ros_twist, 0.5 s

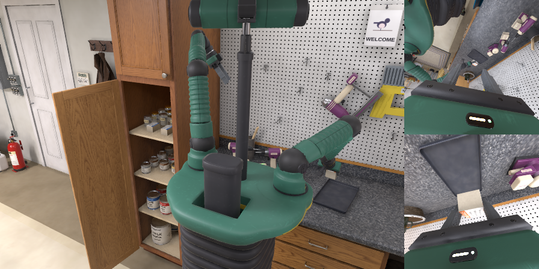R 677 -299 1108, 71 -11 -69, 16 99 0, 55. L 424 256 1638, 18 -55 -82, 95 30 1, 57. Base. Camera -986 -397 1989, 80 46 -39, 49 -87 -2

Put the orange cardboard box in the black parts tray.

right_twist: {linear: {x: 0.056, y: -0.045, z: -0.144}, angular: {x: 0.00, y: 0.00, z: 0.00}}
right_gripper: {position: 0.050}
left_twist: {linear: {x: 0.000, y: 0.000, z: 0.000}, angular: {x: 0.00, y: 0.00, z: 0.00}}
left_gripper: {position: 0.057}
cmd_vel: {linear: {x: 0.000, y: 0.000}, angular: {z: 0.000}}
